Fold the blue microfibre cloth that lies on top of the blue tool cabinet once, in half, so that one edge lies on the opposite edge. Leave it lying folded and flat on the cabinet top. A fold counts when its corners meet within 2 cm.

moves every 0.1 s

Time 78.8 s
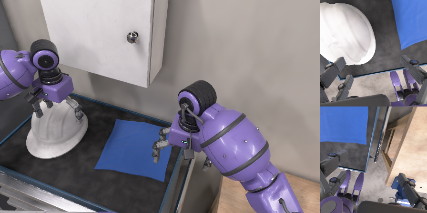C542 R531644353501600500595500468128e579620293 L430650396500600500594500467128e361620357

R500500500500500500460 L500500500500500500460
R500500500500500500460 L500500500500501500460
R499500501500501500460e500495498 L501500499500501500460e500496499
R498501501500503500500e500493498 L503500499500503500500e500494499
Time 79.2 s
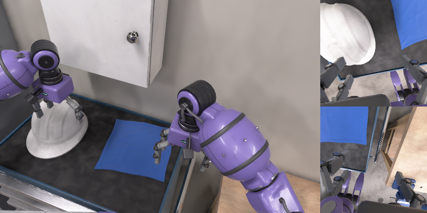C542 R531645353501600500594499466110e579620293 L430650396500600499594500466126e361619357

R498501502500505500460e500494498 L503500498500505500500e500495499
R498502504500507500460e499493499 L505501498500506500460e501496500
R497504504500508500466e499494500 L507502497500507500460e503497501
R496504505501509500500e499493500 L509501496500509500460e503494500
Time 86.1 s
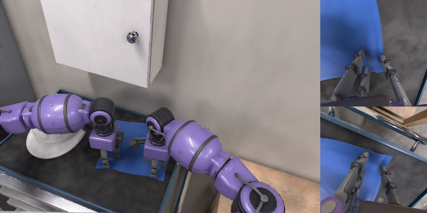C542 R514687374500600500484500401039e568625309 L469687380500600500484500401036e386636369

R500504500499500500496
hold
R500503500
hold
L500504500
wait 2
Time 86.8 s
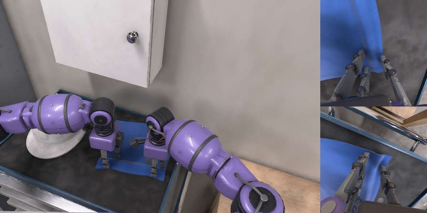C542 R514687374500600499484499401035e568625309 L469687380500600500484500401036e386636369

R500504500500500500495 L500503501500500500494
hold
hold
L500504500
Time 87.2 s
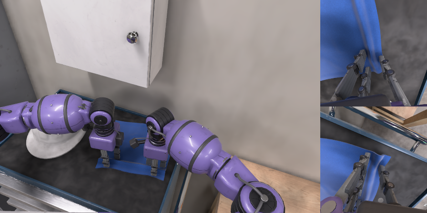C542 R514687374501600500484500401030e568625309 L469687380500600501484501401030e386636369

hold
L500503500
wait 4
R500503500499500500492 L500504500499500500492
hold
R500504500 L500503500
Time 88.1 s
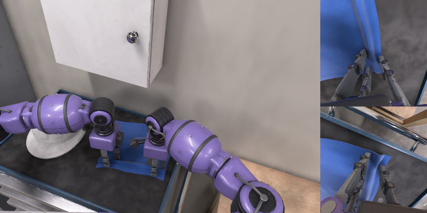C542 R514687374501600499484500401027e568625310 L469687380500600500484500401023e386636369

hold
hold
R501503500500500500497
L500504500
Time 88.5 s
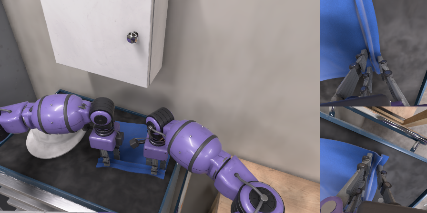C542 R514687374501600500484500401020e568625309 L469687380500600500484500401022e386636369

hold
R500504500 L500503500
hold
hold
hold
L500504500
hold
hold
L500503500
hold
hold
R500503500
L500504500
hold
hold
R500504500 L500503500
hold
hold
hold
L500504500
hold
hold
L500503500
hold
hold
R500503500 L500504500
hold
hold
R500504500 L500503500
hold
hold
hold
L500504500
hold
hold
L500503500
hold
hold
R500503500 L500504500
hold
hold
R500504500 L500503500
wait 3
L500504500
hold
hold
R500504500499500501492 L500504500500501500490
hold
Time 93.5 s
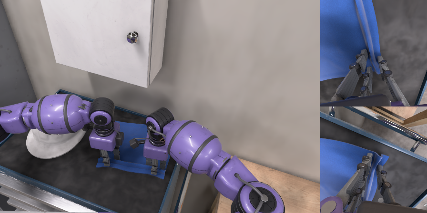C542 R514687374500600500484500401020e568625309 L469687380500600501483501401022e386636369

L500503500499500500500
R500503500
R500503500
L500503500
hold
R500504500
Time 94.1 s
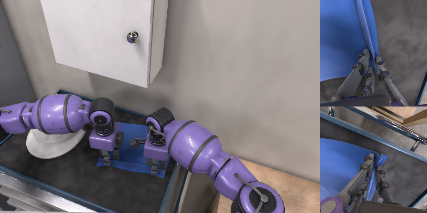C542 R514687374500600500484500401012e568625309 L469687380500600500483500401012e386636369

L500504500
hold
hold
L500503500
hold
hold
L500504500
hold
hold
L500503500
hold
hold
L500504500
R500503500
hold
hold
R500504500 L500503500
hold
hold
hold
L500504500
hold
R500503500
hold
R500504500 L500503500
hold
hold
L500504500
hold
hold
R500503500
L500503500
R500504500
hold
L500504500
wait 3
L500503500
hold
L500504500
R500503500
hold
L500503500
R500504500
hold
hold
R500504500499500500494 L500503500500500501494
R500503500499500500494 L500504500500500501494
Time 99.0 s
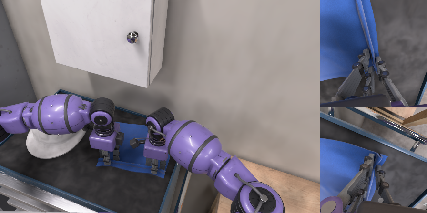C542 R514687374500600499484499401012e568625309 L469687380500600501483501401012e386637369

R501503500500500500494 L500503500499500500494
hold
R500503500
hold
L499503500
R500503500
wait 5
L500504500
hold
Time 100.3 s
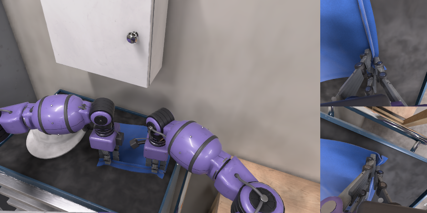C542 R514687374500600500484500401003e568625309 L469688380500600500483500401004e386637369

L499503500
R500504500
hold
R500503500
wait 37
R500501500 L500501500500500501500
R500499499 L500500501
R501497499 L500497501
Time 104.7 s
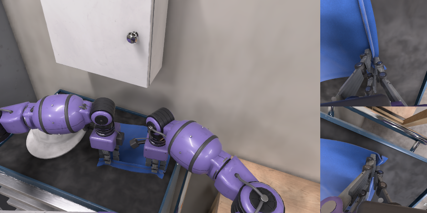C542 R514687374500600499484499401003e568625309 L469687380499600500483500401004e387637369

R501495500 L500494501500500500495
R500492501 L500492501501500500500
R500490502501500500500 L500491502
R501489503 L500489503501500500500
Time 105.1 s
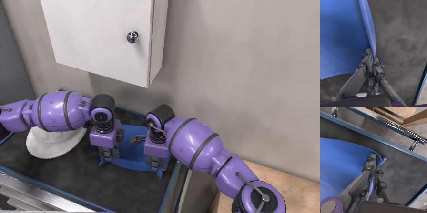C542 R514684375500600500484500401002e568623309 L470684381500600501483501401000e387635369

R502489504501500499500 L500488504502500500500
R502488506502500499500 L501488506502500500500
R502487508 L501488508502500500500
R503488510502500500500 L501488509502500500500
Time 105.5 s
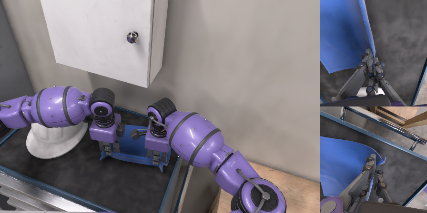C542 R515677378500600503484503401002e567621310 L470678384500600504484504401000e388632370

R503490511502500499500 L501489510502500500500
R503491511502500499500 L502490512502500500500
R503492513503500499500 L502491513503500500500
R503493514503500499500 L502493513503500500500
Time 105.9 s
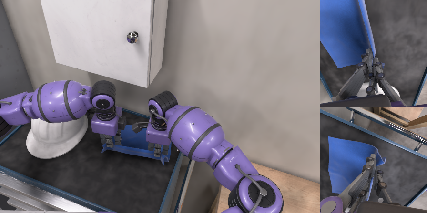C542 R516674383501600506484507401002e566620311 L471674389500600508484508402000e389630370

R503494514502501499500 L502495514502500500500
R503496513502500500500 L502496514502500499500
R503497512503500500500 L501497513503500499500
R503498512503500499500 L502498512503501500500
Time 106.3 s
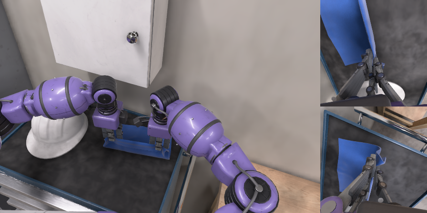C542 R516672389501600510484510402002e564619313 L472672395501599511484511402000e391629370

R503499511502500499500 L502499511502501500500
R502500509502500499500 L501501509502500500500
R502500507 L501501508
R502500505 L500501505501500500500
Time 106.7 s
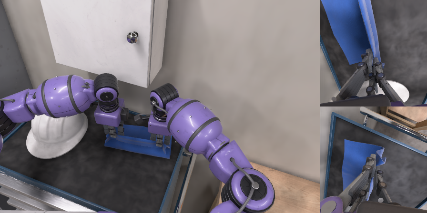C542 R517671393502599512484512402002e562619315 L472672399501599513484513402000e392629370

R501500503501500500500 L500501503
R501501502
hold
hold
hold
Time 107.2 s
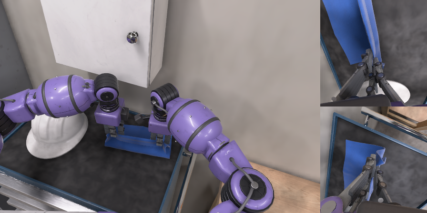C542 R517672393502599512484513402002e562620315 L473672399501599513484513402000e392629370

R500498498 L499499500
R499497497 L498498499
R499495496501500499500 L498496496
R499494495 L498495494
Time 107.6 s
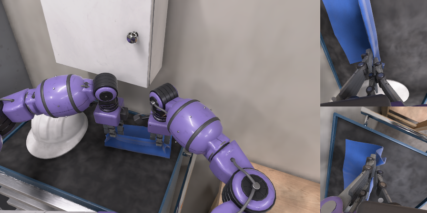C542 R517670392503599513484513402002e562619314 L472670398501599513484513402000e392629370

R498493493 L497492493
R497491491 L497491492
R497489489 L497489490
R497488488 L496488489501500500500
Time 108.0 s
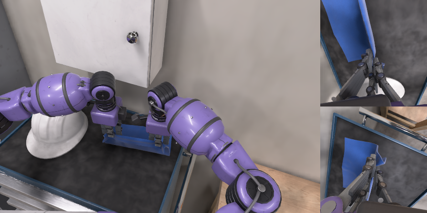C542 R515666388503599513484514402002e564617313 L471666394502599514484514402000e390627370

R496488487 L496487487e494489498
R496487486 L496487486e494483497
R496485485 L495486486e492481496
R496484485 L494485485e493484497
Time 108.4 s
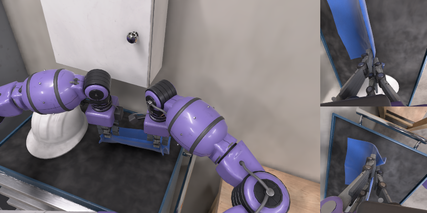C542 R514659382503599514484514402002e566614310 L469660388502599515484515402000e387621369

R494485484e503490493 L494484484
R494484484 L494484484
R494482484 L494482483e495487496
R494486483 L493485482e495484495
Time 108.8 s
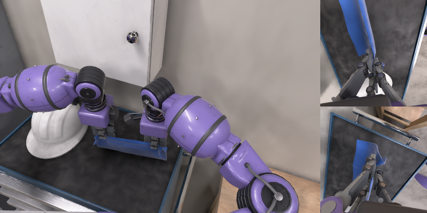C542 R511653374503599513484514402002e567610307 L467653381502599515484515402000e385615367

R494483483500500500500 L493483483e493483494
R494482482 L494483483
R493484481 L493485483
R493484483 L494484484e495485494
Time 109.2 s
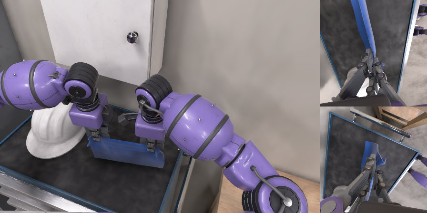C542 R508645366503599514484514402002e568606304 L464646373502599515484515402000e382609365

R494485484e500489494 L494485484e494480492
R494484484 L494485484e495484493
R494485484 L495486484
R495488486 L495487485
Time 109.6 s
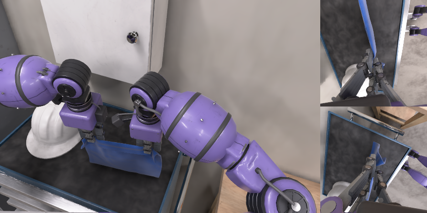C542 R506639359503599514484514402002e568602301 L462639366502599515484515402000e380603362

R496489487 L496488486
R496490488 L496489488
R496490489 L495491489e497492496
R496491490 L495492490e495490494
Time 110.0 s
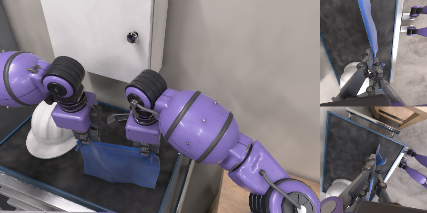C542 R504634354503599514484514402002e568600300 L460635360502599515484515402000e379599360

R497494491 L497494492e496490494
R499496493 L498495494e498492496
R499495496 L499496496e498494497
R499497498 L498498498
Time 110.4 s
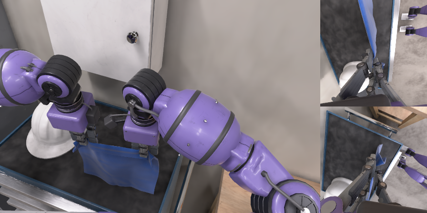C542 R503632351503599514484514402002e568598298 L459633358502599514484515402000e378596358

hold
hold
L500500500
hold
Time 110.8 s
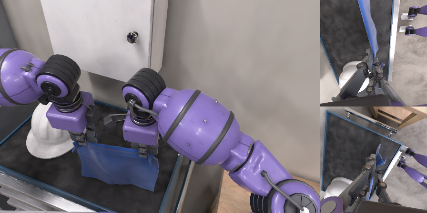C542 R503632351503599514484514402002e568598299 L459633358502599514484514402000e377596358

hold
hold
hold
hold
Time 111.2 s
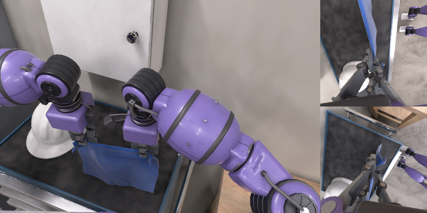C542 R503632351503599514484514402002e568598299 L459632358502599514484514402000e377596358

R501501501
R501502502 L500501501
R501504503 L500503503
R501504504 L500505505
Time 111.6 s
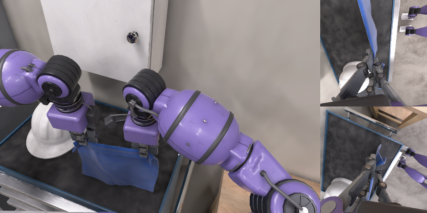C542 R503633352503599513484514402002e568599299 L459633358502599514484514402000e377596358

R501505506 L500505506
R502506507 L501505507
R502507508 L501507509
R503508510 L502508510
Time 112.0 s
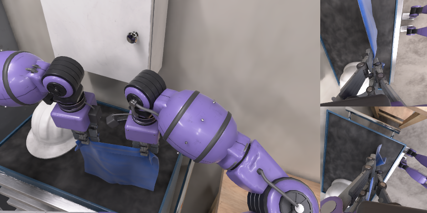C542 R504635355503599513484514402002e568600300 L459636361502599514484514402000e377598359

R503508512499500500500 L502509511499500500500
R503508513 L502510513
R502509513 L502510515
R502509514 L502509515
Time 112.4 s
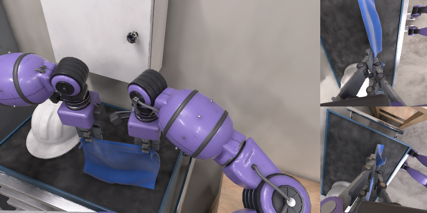C542 R505640362503599512484512402002e567603303 L460640368502599513484513402000e378601360

R502509515 L502509515
R502510515500500500500e497502506 L502510515
R503511516 L502511515
R503511516500500500500 L502512515500500500500
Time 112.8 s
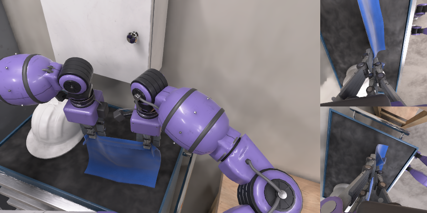C542 R506644369503599512484512402002e565604306 L461645374502599513484513402000e378602361

R503514515 L502514515
R503514514500500500500 L503513515
R504515513 L504515514499501500500
R504515513500500500500 L504515513
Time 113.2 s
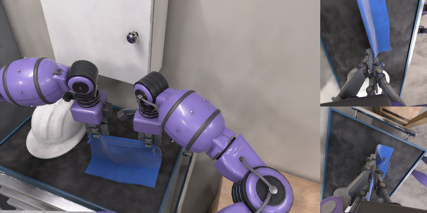C542 R507651375502599511484511402002e564608309 L463651381502599511483511402000e379606363

R503515513 L503515513
R502515512500500500500 L502515512500500501500
R502515511499500500500 L502515513
R502515511 L503514513500500500500
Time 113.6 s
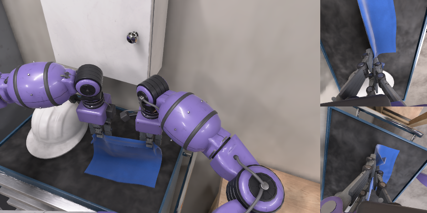C542 R508658380502600509484510402002e563612312 L464658386501599511483511402000e381610365

R502514511 L502513512
R502513511500500500500 L501513510499500500500
R502512510 L501512510
R502511510 L502511510
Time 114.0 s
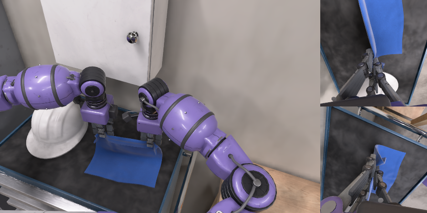C542 R508663385502600509484509402002e561615315 L464663391501600510483510402000e382613366

R503510509500500500500 L502511509500500500500
R502509508499500500500 L501510508
R501508508 L501508506e501501500
R501507507e497501503 L501507506500500500500e502499500
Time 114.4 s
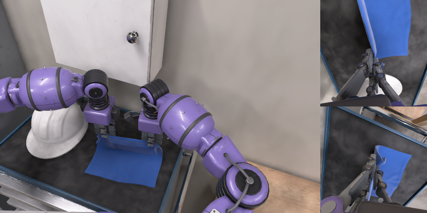C542 R509668389502600508484508402002e559618317 L465668395501600509484509402000e384615366

R502505505 L500506505
R501501505 L501503504
R500506502 L500506502
hold
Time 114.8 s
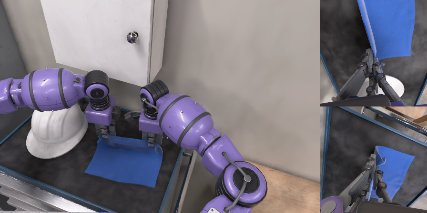C542 R509669391502600508484508402002e559618318 L465670396501600509484509402000e384616367

L500501501
R500500500
hold
hold
R500500499499500500500 L500500500499501500500
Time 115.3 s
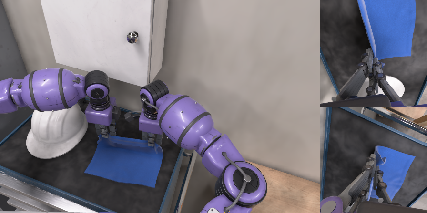C542 R509669391502600508484508402002e558618318 L465670396501600509484509402000e384616367

R500500497 L499500499
R500500496499500500500 L499501497498500500500
R500501496498500500500 L499501496
R499502495497500501500 L498501495498500501500
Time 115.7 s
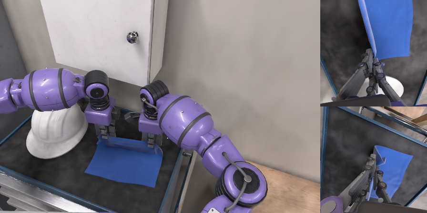C542 R509670389502600506484506401002e559618318 L465670395501600507483507402000e384616367

R499502494497500501500 L498501494497500501500
R499502493496500500500 L498502493496500501500
R498502492496500500500 L498503493496500501500
R498503492496500501500 L498503493496500501500
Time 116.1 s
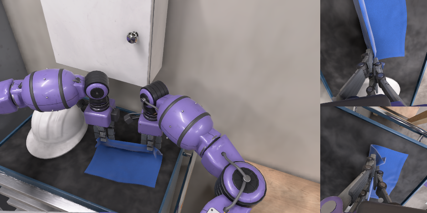C542 R508671386501600501484501401002e558618318 L464671392500600502483501401000e384617367

R499503491495500501500 L498503492495500501500
R499503490495500501500 L498503491495500501500
R498504490495500501500 L497504491495500501500
R498505490495500501500 L497505490495501501500
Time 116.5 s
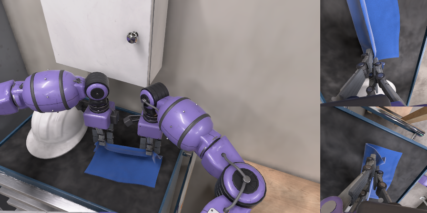C542 R508672382499600493484493401002e559619318 L464672388499600494484494402000e384618367

R498506490495500500500 L497505491495501501500
R499507490495500500500 L498506492495500501500
R499507491496500501500 L498507492496500501500
R499508491496499501500 L498507492496500501500
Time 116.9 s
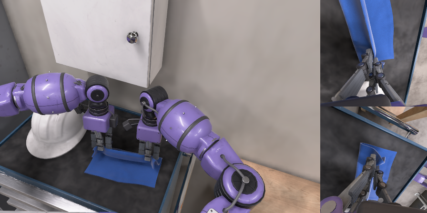C542 R507675378498599487484486402002e559621318 L463675384497599487483487402000e384620367

R499508491496499500500 L499507493496500501500
R499507493497500500500 L499507494497500501500
R499506494497500501500 L498507494497500501500
R500506494 L498507494
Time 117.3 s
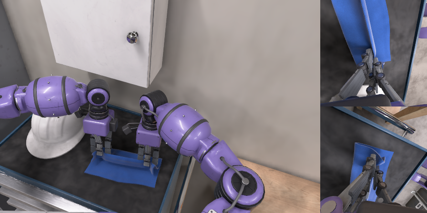C542 R506678375498598482485482403002e559623318 L462678382497598483484482403000e384621368

R500506495498500500500 L499506495498500500500
R500505496 L499504496
R500504498499500500500 L499503497499500500500
R500503498499500500500 L499502498
